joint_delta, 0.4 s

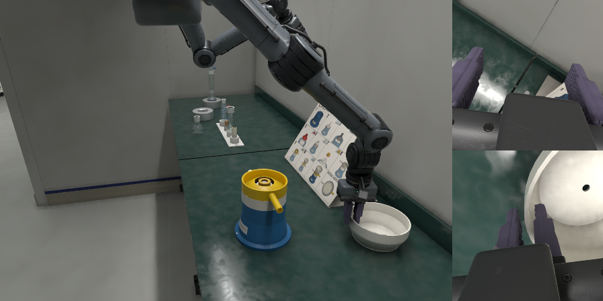R joints 41 29 -70 38 -51 -18 9, 474 -360 69, 0 0 -100, 97 -26 0, 18. L joints 16 22 -13 116 24 -94 14, 574 334 501, 61 25 -75, 40 -92 2, 94. Torso joints 767. Base. Camera -40 -1040 642, 18 89 -41, 98 -21 -2

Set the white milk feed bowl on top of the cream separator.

R500500500500500500500482 B500500500
